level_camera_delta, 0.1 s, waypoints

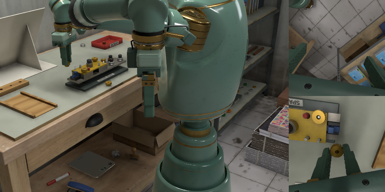R -307 509 1379, -1 100 -1, -27 -1 -96, 24. L 7 363 739, 0 100 0, -1 0 -100, 110. Base. Camera 638, 0 43 90, 100 1 0

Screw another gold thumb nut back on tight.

R505500510500470500490 L500500500 B500500500
